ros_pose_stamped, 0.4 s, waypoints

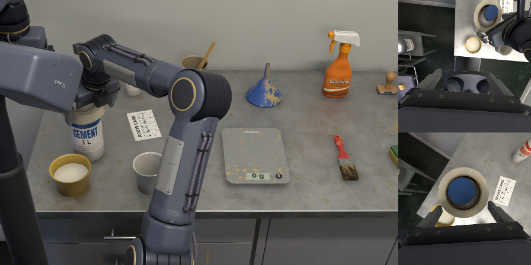R 513 -20 1074, 27 21 -94, 61 -79 0, 110. L 369 80 1266, 0 0 -100, 0 -100 0, 110. Camera -565 -232 1949, 75 -4 -66, -3 -100 3
right_pose: {position: {x: 0.5127, y: -0.0196, z: 1.0741}, orientation: {x: -0.932, y: -0.320, z: -0.163, w: 0.057}}
right_gripper: {position: 0.1100}
left_pose: {position: {x: 0.3689, y: 0.0805, z: 1.2664}, orientation: {x: -1.000, y: 0.000, z: 0.001, w: 0.000}}
left_gripper: {position: 0.1100}

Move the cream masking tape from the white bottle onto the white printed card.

right_pose: {position: {x: 0.5230, y: -0.0113, z: 1.0718}, orientation: {x: -0.930, y: -0.324, z: -0.165, w: 0.056}}
left_pose: {position: {x: 0.3684, y: 0.0805, z: 1.2666}, orientation: {x: -1.000, y: 0.000, z: 0.000, w: 0.000}}
